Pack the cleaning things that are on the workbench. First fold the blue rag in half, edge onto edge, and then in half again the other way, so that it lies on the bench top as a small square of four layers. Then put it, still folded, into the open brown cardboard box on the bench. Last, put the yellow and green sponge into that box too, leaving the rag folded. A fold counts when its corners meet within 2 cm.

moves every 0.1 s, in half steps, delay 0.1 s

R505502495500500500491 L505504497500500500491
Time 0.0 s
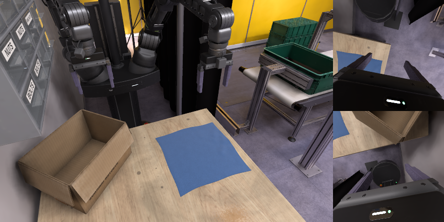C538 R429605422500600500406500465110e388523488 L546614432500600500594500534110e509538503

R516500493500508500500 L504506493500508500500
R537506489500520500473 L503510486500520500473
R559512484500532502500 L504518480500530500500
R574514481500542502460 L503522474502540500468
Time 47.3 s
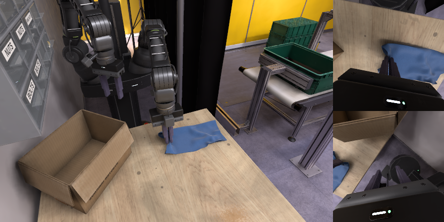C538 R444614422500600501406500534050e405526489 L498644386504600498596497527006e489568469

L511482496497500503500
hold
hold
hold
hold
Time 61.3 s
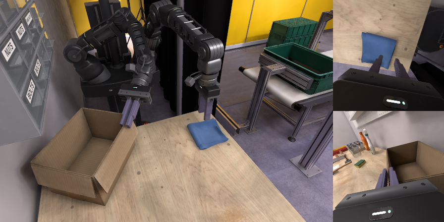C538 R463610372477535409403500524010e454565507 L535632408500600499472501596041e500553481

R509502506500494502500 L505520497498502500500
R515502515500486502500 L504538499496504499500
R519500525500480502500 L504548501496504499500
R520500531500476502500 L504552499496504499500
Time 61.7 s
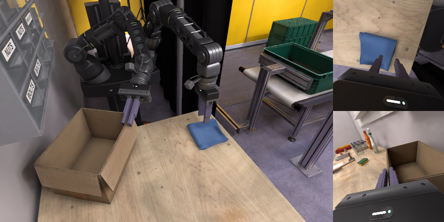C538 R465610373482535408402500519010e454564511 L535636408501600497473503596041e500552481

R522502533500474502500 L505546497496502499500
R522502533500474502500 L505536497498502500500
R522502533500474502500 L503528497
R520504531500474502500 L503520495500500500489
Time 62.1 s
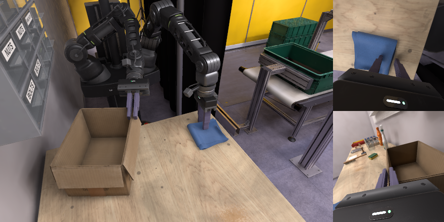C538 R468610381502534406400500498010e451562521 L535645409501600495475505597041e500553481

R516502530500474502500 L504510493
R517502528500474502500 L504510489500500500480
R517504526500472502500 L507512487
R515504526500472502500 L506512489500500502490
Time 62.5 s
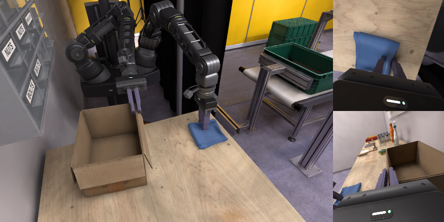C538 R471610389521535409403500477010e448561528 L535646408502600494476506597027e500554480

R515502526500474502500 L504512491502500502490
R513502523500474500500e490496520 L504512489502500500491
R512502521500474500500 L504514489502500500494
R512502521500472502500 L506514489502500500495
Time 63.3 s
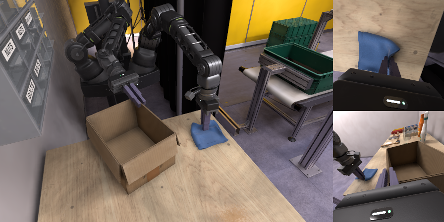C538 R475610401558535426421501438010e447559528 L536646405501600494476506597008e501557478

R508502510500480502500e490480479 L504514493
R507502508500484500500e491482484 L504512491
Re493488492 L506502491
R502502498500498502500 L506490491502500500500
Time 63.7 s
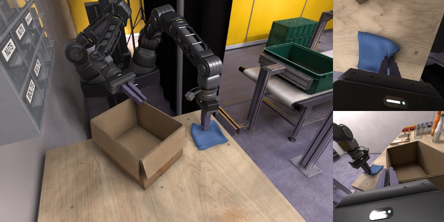C538 R476610404570535437433500426010e447556522 L536646404501600494476506597008e502558478

L507474487504500501500
R502502498498500500500 L507464487
L506468489
L506476489502498498500
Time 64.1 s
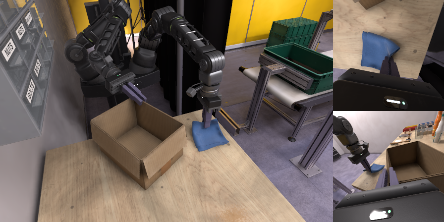C538 R476610404570535438434500425010e447556522 L537641403501600496476504597004e502559477

L506488491
L506498493502500500500
R505502497
hold
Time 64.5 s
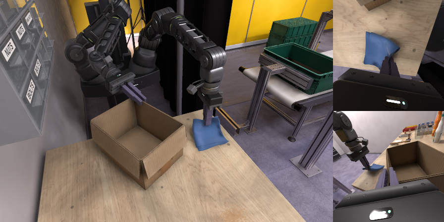C538 R476610404570535438434500425010e447556522 L537637402501600497475503597004e502560477

hold
L505478485494500499500
L508450473489500496500
L511426466485500493500
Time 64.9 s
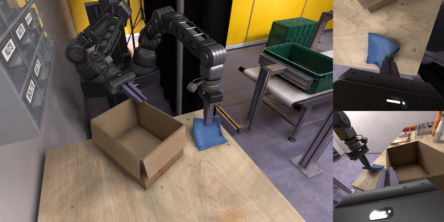C538 R476610404570535438434500425010e447556522 L537633401502600494475507597004e502559477

L510412461481498492500
L503404466481494494500
L500400473480490496500
L492398478480488498500
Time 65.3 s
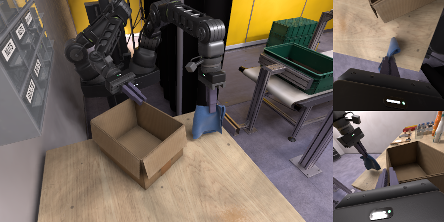C538 R476610404570535438434500425010e447556522 L538613394508598480473521594004e500553481

L483400482482484500500
L469408481483480503500
L458418477483480505500
L443428472482478506500e446456534
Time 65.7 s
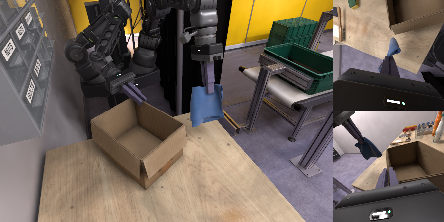C538 R476610404570535438434500425010e447556522 L532590391512594468461534585004e497545487

L427440466481478510500e441462528
L416460462485480513500
L410478461488482516500
L404492459490482516500
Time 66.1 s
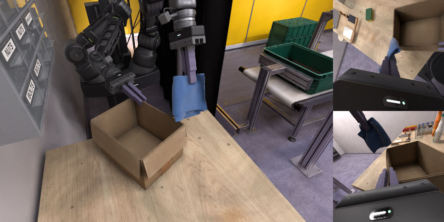C538 R476610404570535438434500425010e447556522 L517579385511590458447541574004e489541489

L401500457490484516500
L399504456490486516500
L404502459490486516500
L418502464493488515500
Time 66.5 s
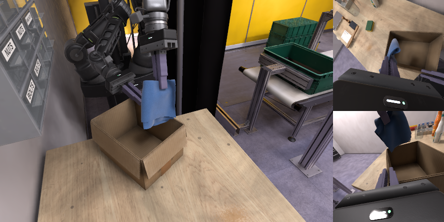C538 R476610404570535438434500425010e447556522 L491578375505587452432538562004e481542486

L438504473494492511500
L469504483496496507500
hold
L503502495
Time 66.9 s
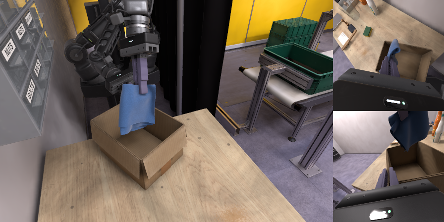C538 R476610404570535438434500425010e447556522 L480578371502586449426536557004e476544484

hold
hold
hold
hold
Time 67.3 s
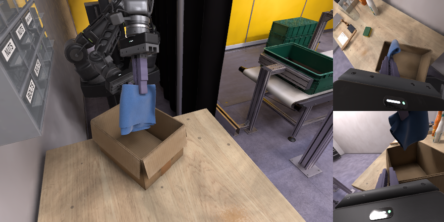C538 R476610404570535438434500425010e447556522 L480578371502586449426535557004e476544484

hold
hold
hold
hold
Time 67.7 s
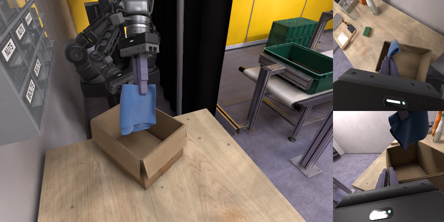C538 R476610404570535438434500425010e447556522 L480578371502586449426535557004e476544484

hold
hold
hold
hold
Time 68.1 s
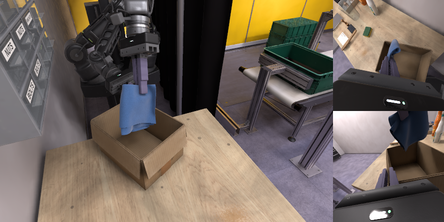C538 R476610404570535438434500425010e447556522 L480578371502586449426535557004e476544484

hold
hold
hold
hold
L508524490502500500500
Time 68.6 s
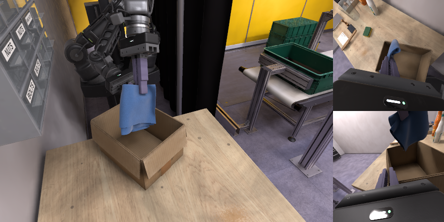C538 R476610404570535438434500425010e447556522 L480578371502586449426535557004e476544484

L514548484504500499500
L517570479506498499500
L519582477506498499500
L521588476506500499500
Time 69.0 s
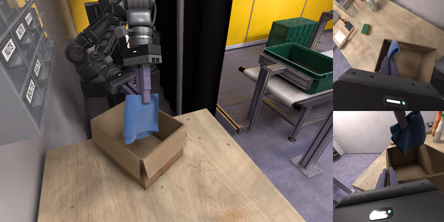C538 R476610404570535438434500425010e447556522 L482587368502587451426534557004e476547482

L522588474508500500500
L518588475508500500500
L515588479508500500500
L503580486510500500500
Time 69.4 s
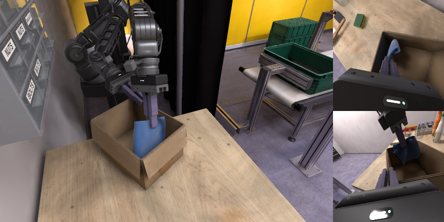C538 R476610404570535438434500425010e447556522 L486607364503590457426531559004e478556475

L493574496512500501500
L480568508516500501500
L470562516518500502500
L467556522518500502500
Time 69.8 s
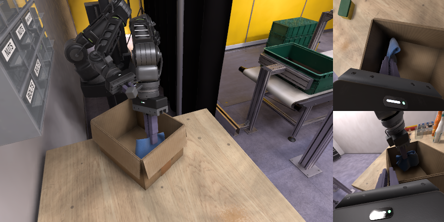C538 R476610404570535438434500425010e447556522 L485621364502593464426526562004e478565469

L466552526518500504500
L466548526518500504500
L468544526518500502500
L470538524514500501500
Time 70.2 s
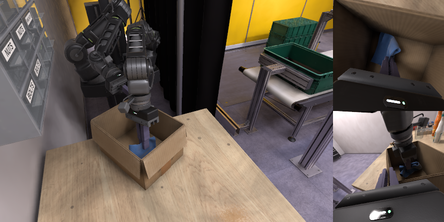C538 R476610404570535438434500425010e447556522 L477633370500597477425516564004e475570467

L475534521512502501500
L483526515510502500500
L490520508506500501536
L495512503
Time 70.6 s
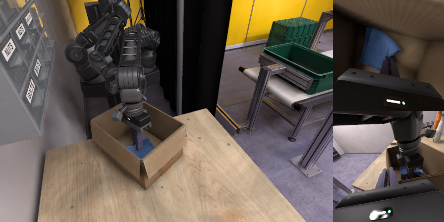C538 R476610404570535438434500425010e447556522 L470641376500599488426508566004e472572467

L498504498
L501500496
hold
hold
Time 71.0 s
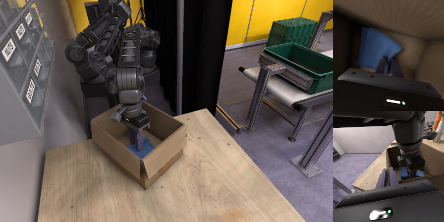C538 R476610404570535438434500425010e447556522 L469642377499599488425507566019e471571467

L503502495
hold
hold
hold
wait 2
